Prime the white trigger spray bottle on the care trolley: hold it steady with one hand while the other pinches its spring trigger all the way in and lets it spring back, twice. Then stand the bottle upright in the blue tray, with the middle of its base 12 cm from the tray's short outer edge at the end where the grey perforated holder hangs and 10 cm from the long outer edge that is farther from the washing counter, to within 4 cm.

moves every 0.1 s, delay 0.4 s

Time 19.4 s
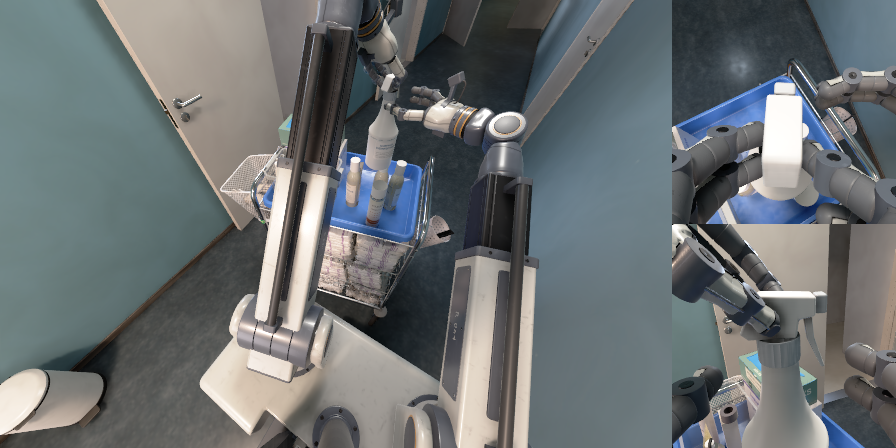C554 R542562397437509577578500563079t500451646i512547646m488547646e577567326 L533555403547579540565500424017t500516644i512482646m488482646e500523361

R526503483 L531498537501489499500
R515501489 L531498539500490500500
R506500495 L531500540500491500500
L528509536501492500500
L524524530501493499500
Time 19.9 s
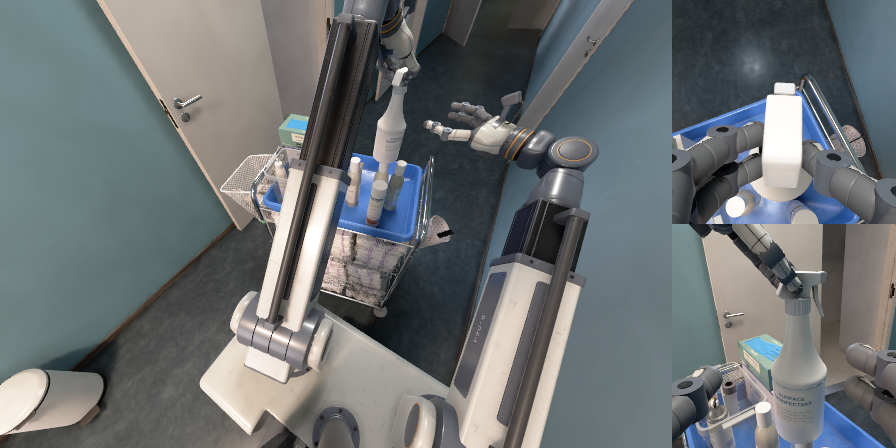C554 R565565379437509577578500563079t500451645i512547646m488547646e593569312 L543555414541579546575500433017t500516644i512482646m488482646e512523368

L517537521501494499500
L510545512501496500500
L504549504501497500500
L501550500
L499550498500499500500
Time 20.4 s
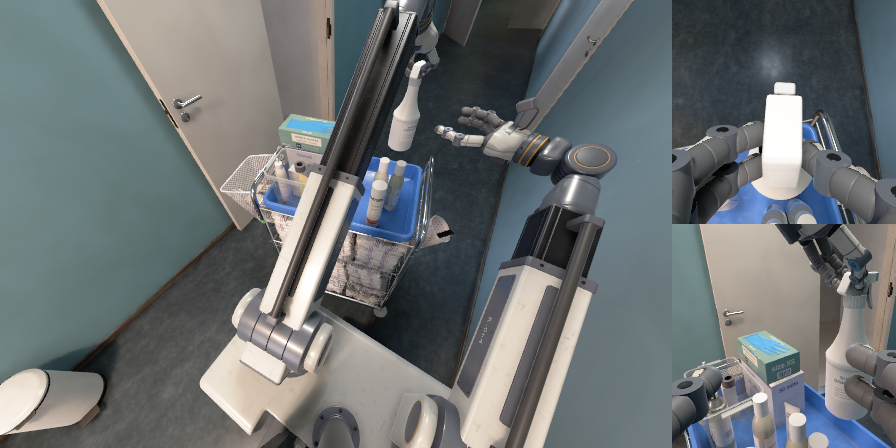C554 R569565377437509577578500563079t500451645i512547646m488547646e596570310 L559561435533579552584500446017t500516644i512482646m488482646e530526385

L499550498500499500500
L499548498500499500500
L499544498500499500500
L499536498
L499528498
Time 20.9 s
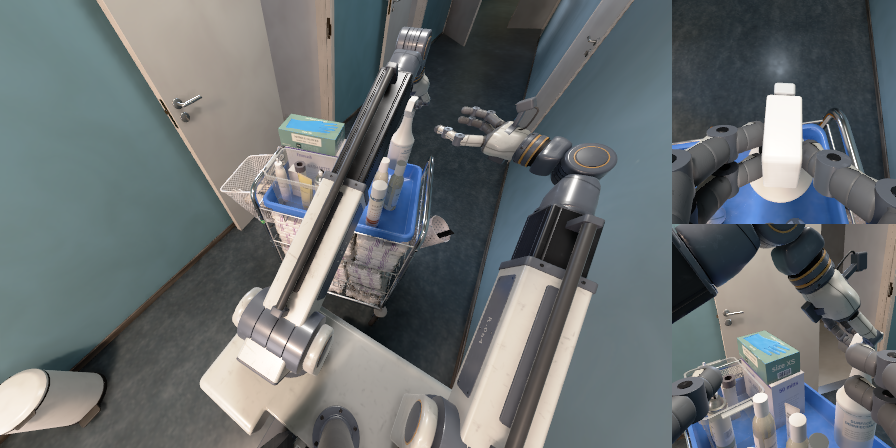C554 R569565377437509577578500563079t500451645i512547646m488547646e596570310 L562586439530578554587500451017t500516644i512482646m488482646e533551386

L499522498
L500517498
L500511498
hold
L499499499
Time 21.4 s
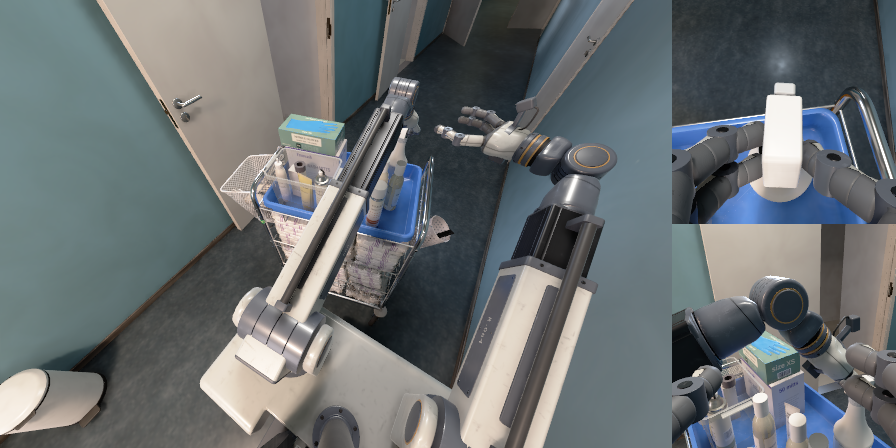C554 R569565377437509577578500563079t500451645i512547646m488547646e596570310 L562612439530579554588500452017t500516644i512482646m488482646e533571385

L499499499
hold
L500500499t500485494i500514495m500514495
Lt500501500i500501500m500501500
Lt500501500i500499500m500499500
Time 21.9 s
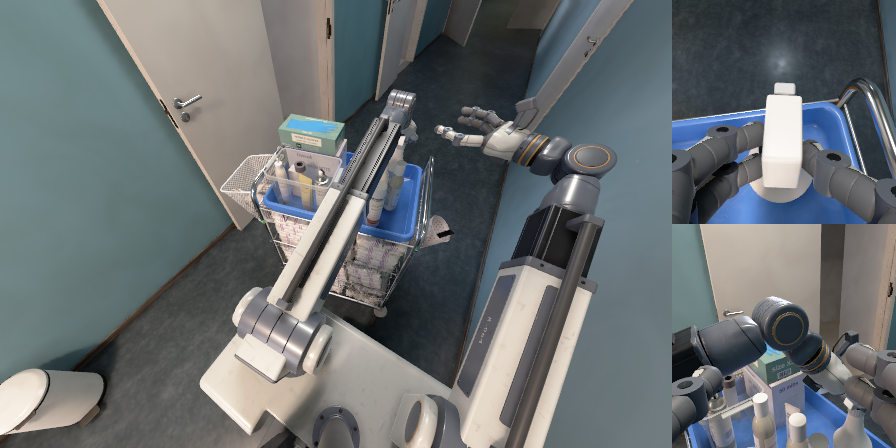C554 R569565377437509577578500563079t500451645i512547646m488547646e596570310 L562617439530578554588500452017t500516644i512482646m488482646e533576385

L499500500t500502500i500497500m500497500
Lt500502500i500496500m500496500
Lt500506500i500494500m500494500
Lt500507500i500496500
Lt500507500m500497500
Li500499500
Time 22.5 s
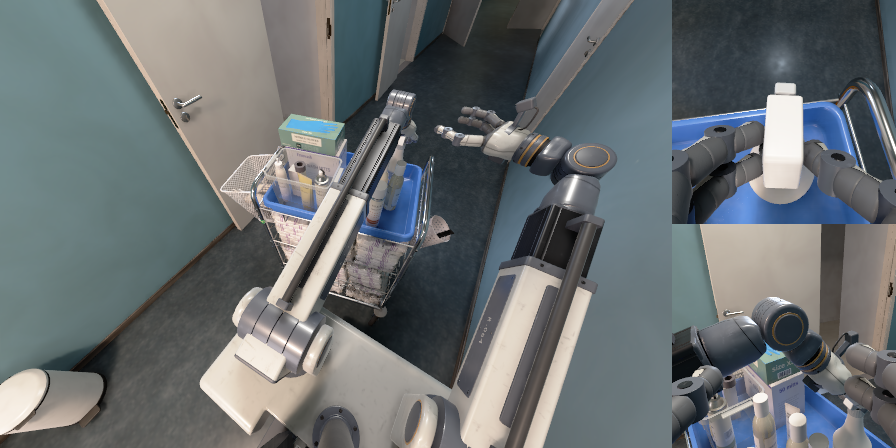C554 R569565377437509577578500563079t500451645i512547646m488547646e596570310 L562617439530578554588500452021t500519645i512480647m488481646e533576385

Lt500501500
L498495496t500508500i500491500m500491500
L496488492t500516500i500482500m500483500
L493480486t500521500i500478500m500478500
L491474482
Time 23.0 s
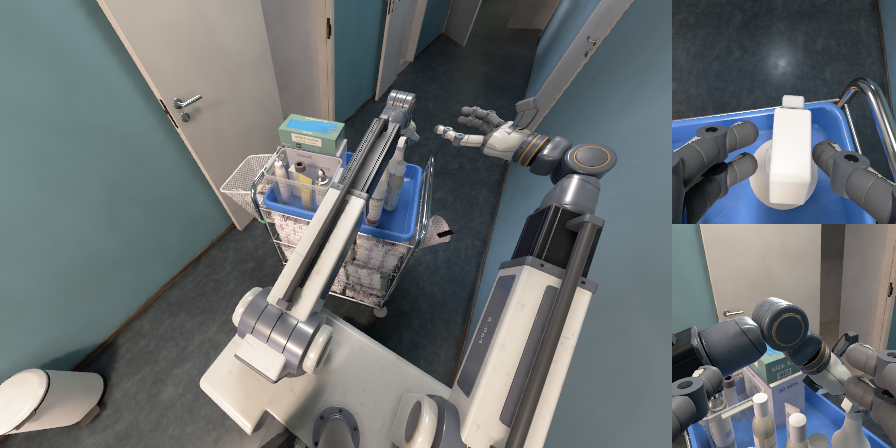C554 R569565377437509577578500563079t500451645i512547646m488547646e596570310 L562618439530579554588500452035t500528645i512475647m488475646e533576385

L489470479
L488468478t500503500
L489471480
L492478485
L495486491
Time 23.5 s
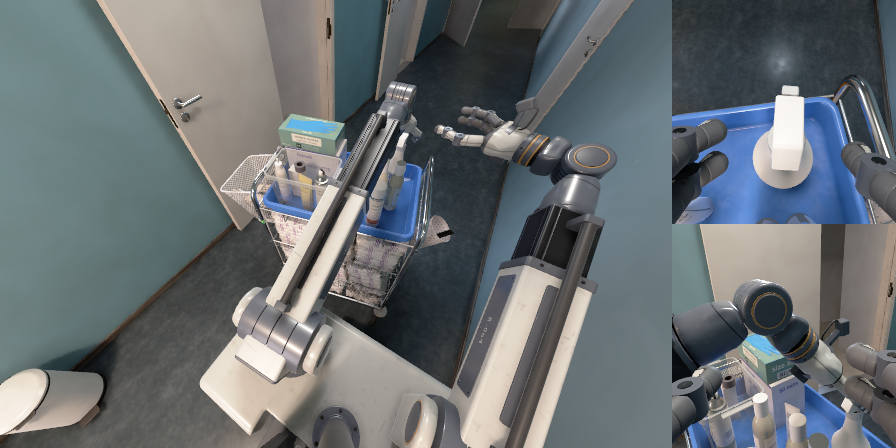C554 R569565377437509577578500563079t500451645i512547646m488547646e596570310 L559609433530578555588500452077t500548645i512454647m488454647e531570380

hold
L499498498
hold
hold
hold
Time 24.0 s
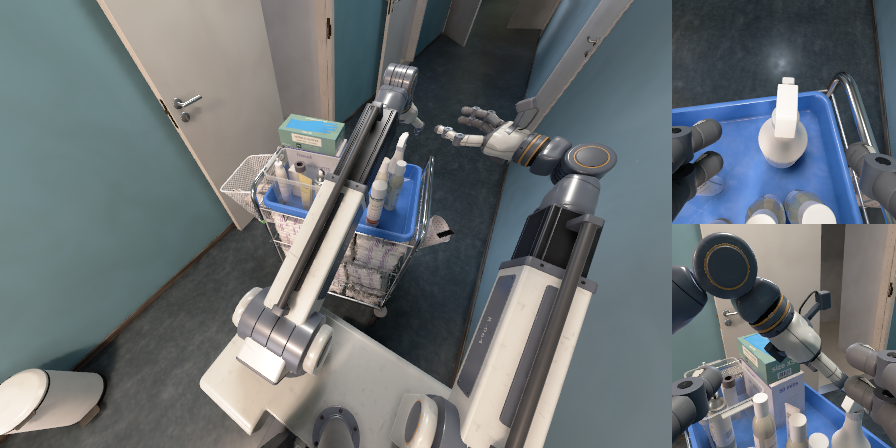C554 R569565377437509577578500563079t500451645i512547646m488547646e596570310 L555598426530578555588500452080t500549645i512452647m488452647e526560372

hold
hold
hold
hold
hold
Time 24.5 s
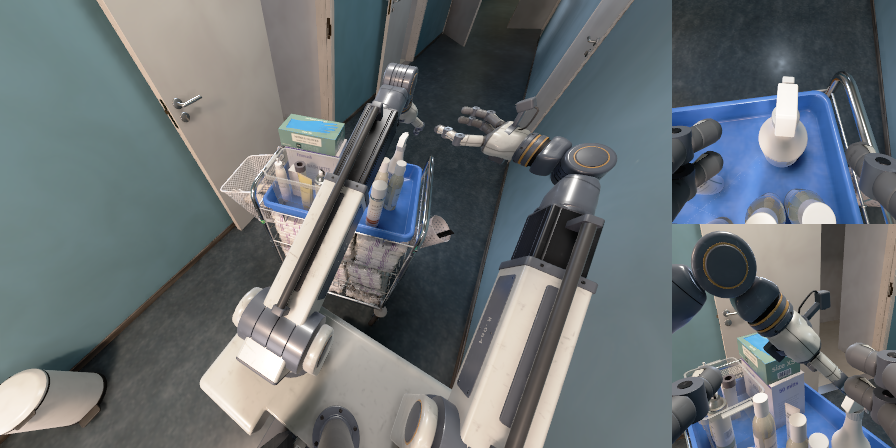C554 R569565377437509577578500563079t500451645i512547646m488547646e596570310 L555598426530578554588500452080t500549645i512452647m488452647e526560372

hold
hold
hold
hold
hold
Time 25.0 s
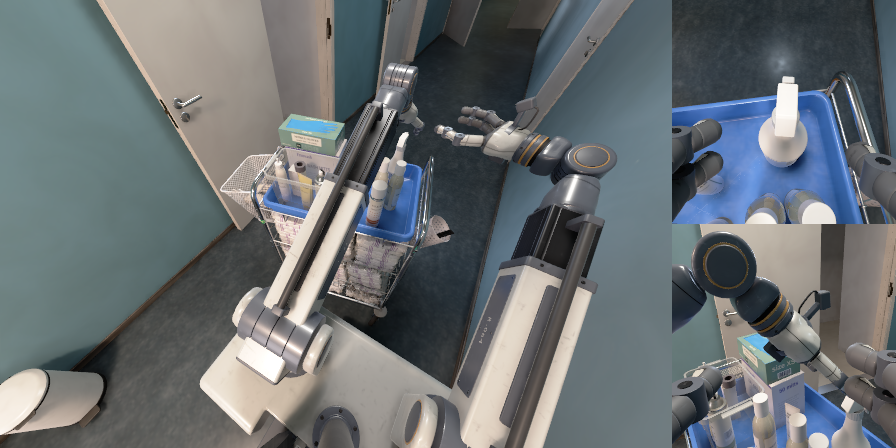C554 R569565377437509577578500563079t500451645i512547646m488547646e596570310 L555598426530578554588500452080t500549645i512452647m488452647e526560372

done
